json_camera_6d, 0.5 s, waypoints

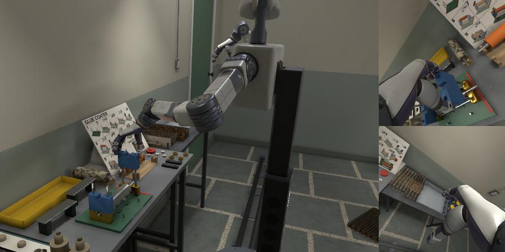R 201 -394 1881, -4 95 30, -91 -15 38, 96, tips 15 -12 123, 21 106 124, 4 106 125, -13 107 122, -28 104 102. L -248 112 1279, -9 99 14, 95 13 -28, 82, tips 16 0 125, 21 -96 126, 4 -97 126, -12 -93 122, -28 -94 108. Base. Camera 701, 4 -95 -30
{"right": {"position": [0.201, -0.394, 1.881], "rotation": [-0.404, 0.263, -0.876, -0.914, -0.153, 0.375], "gripper": 0.096, "thumb": [0.015, -0.012, 0.123], "index": [0.021, 0.106, 0.124], "middle": [0.004, 0.106, 0.125], "ring": [-0.013, 0.107, 0.122], "little": [-0.028, 0.104, 0.102]}, "left": {"position": [-0.248, 0.112, 1.279], "rotation": [0.297, -0.105, 0.949, 0.950, 0.130, -0.283], "gripper": 0.082, "thumb": [0.016, 0.000, 0.125], "index": [0.021, -0.096, 0.126], "middle": [0.004, -0.097, 0.126], "ring": [-0.012, -0.093, 0.122], "little": [-0.028, -0.094, 0.108]}, "base": [0.000, 0.000, 0.000]}

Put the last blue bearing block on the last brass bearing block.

{"right": {"position": [0.202, -0.393, 1.881], "rotation": [-0.404, 0.263, -0.876, -0.914, -0.159, 0.374], "gripper": 0.096, "thumb": [0.015, -0.012, 0.123], "index": [0.021, 0.106, 0.124], "middle": [0.004, 0.106, 0.125], "ring": [-0.013, 0.107, 0.122], "little": [-0.028, 0.104, 0.102]}, "left": {"position": [-0.248, 0.124, 1.283], "rotation": [0.298, -0.103, 0.949, 0.950, 0.131, -0.284], "gripper": 0.067, "thumb": [0.017, -0.031, 0.124], "index": [0.021, -0.074, 0.126], "middle": [0.004, -0.087, 0.125], "ring": [-0.012, -0.093, 0.121], "little": [-0.028, -0.094, 0.107]}, "base": [0.000, 0.001, 0.000]}
